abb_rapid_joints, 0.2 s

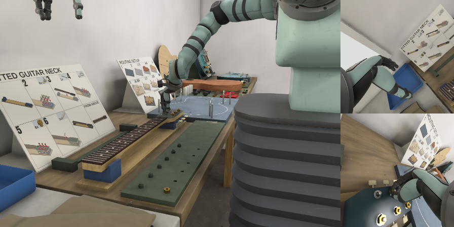R joints 81 56 -117 97 65 -72 153, 484 -326 58, 0 1 -100, 67 -75 -1, 2, tips 12 30 104, 20 45 105, 5 44 105. L joints 78 76 -55 110 102 -94 82, 501 254 388, 0 0 -100, -100 0 0, 70, tips 12 2 105, 18 -80 105, 3 -81 105. Torso joints 382. Base. Camera 77 774 329, 32 -92 -24, -94 -33 0
T_ROB_R: MoveAbsJ [80.7,56.0,-117.4,97.4,65.5,-72.4,152.8], vmax, fine, tool0;
T_ROB_R: g_MoveTo 1.6;
T_ROB_R: Set_thumb [12.5,30.4,103.6];
T_ROB_R: Set_index [19.6,44.7,104.5];
T_ROB_R: Set_middle [4.9,44.4,104.7];
T_ROB_L: MoveAbsJ [78.2,75.7,-54.6,110.0,101.7,-94.3,81.8], vmax, fine, tool0;
T_ROB_L: g_MoveTo 69.8;
T_ROB_L: Set_thumb [12.2,2.0,104.8];
T_ROB_L: Set_index [17.5,-80.2,105.3];
T_ROB_L: Set_middle [3.4,-80.6,105.4];
Set_torso [382.0];
Set_base [0.0,0.0,0.0];

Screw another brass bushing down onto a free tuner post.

T_ROB_R: MoveAbsJ [80.9,49.7,-115.4,89.5,85.8,-85.3,168.7], vmax, fine, tool0;
T_ROB_R: g_MoveTo 0.0;
T_ROB_R: Set_thumb [13.5,33.4,102.7];
T_ROB_R: Set_index [19.6,43.7,104.5];
T_ROB_R: Set_middle [4.9,42.4,103.7];
T_ROB_L: MoveAbsJ [78.2,75.8,-54.6,110.2,101.7,-94.3,81.9], vmax, fine, tool0;
T_ROB_L: Set_thumb [12.3,2.0,104.8];
T_ROB_L: Set_index [17.5,-80.3,105.3];
T_ROB_L: Set_middle [3.4,-80.8,105.4];
Set_base [0.1,0.1,0.0];
